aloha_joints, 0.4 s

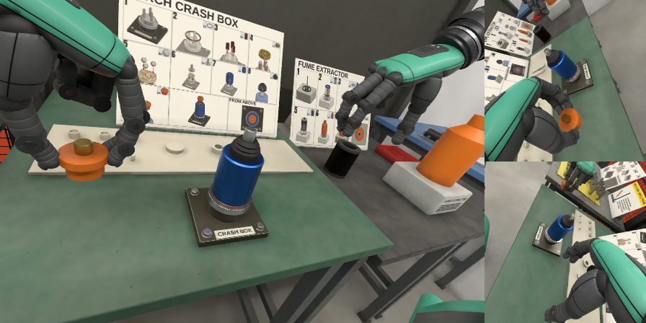R joints 95 108 -33 97 137 -105 -48, 355 -453 181, 0 0 -100, 51 86 0, 85, tips 15 -4 125, 24 97 126, 6 97 125, -10 41 66, -21 39 59. L joints 141 24 -86 96 128 -66 -18, 458 -94 138, 0 0 -100, 4 100 0, 30, tips 16 -22 124, 24 -67 125, 5 -67 125, -10 -42 56, -22 -42 51. Torso joints 62. Base. Head -42 14. Camera 253 -63 271, 56 -65 -51, -61 -74 27
[2.460, 0.413, -1.507, 1.668, 2.231, -1.155, -0.322, 0.31, 0.016, -0.022, 0.124, 0.024, -0.067, 0.125, 0.005, -0.067, 0.125, -0.010, -0.042, 0.056, -0.022, -0.042, 0.051, 1.652, 1.891, -0.582, 1.693, 2.385, -1.840, -0.835, 0.89, 0.015, -0.004, 0.125, 0.024, 0.097, 0.126, 0.006, 0.097, 0.125, -0.010, 0.041, 0.066, -0.021, 0.039, 0.059, 0.062, 0.000, 0.000, 0.000, -0.732, 0.243]

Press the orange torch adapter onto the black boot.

[2.534, 0.213, -1.467, 1.450, 2.269, -1.208, -0.288, 0.16, 0.017, -0.043, 0.119, 0.022, -0.057, 0.122, 0.005, -0.057, 0.121, -0.010, -0.042, 0.056, -0.021, -0.042, 0.051, 1.653, 1.890, -0.576, 1.690, 2.386, -1.844, -0.832, 0.89, 0.015, -0.003, 0.125, 0.023, 0.096, 0.125, 0.006, 0.097, 0.126, -0.010, 0.041, 0.066, -0.021, 0.039, 0.059, 0.061, 0.000, 0.000, 0.000, -0.732, 0.243]
